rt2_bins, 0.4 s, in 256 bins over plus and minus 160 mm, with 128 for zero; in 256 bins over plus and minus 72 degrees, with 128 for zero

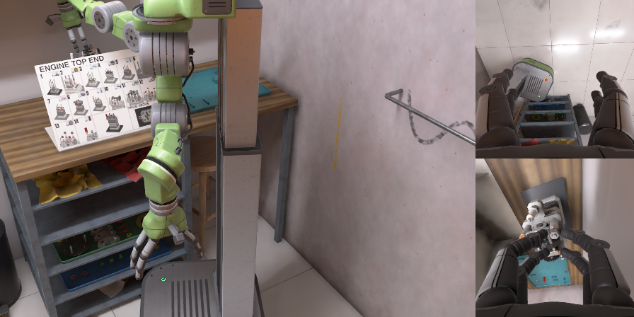R 428 -644 1027, -19 -5 -98, 25 -97 0, 20, tips 18 -18 147, 18 18 147, -18 17 147, -18 -17 146. L 96 468 925, 0 0 -100, 93 37 0, 126, tips 18 74 147, 18 -74 147, -18 -74 147, -18 74 147. Base. Camera 53 1374 1782, -11 -83 -54, -99 11 2

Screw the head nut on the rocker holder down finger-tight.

0 135 120 127 129 124 213 215 128 128 128 128 128 128 128 128 128 128 128 128 128 128 128 128 128 128 0 128 128 128 128 128 128 128 128 128 128 128 128 128 128 128
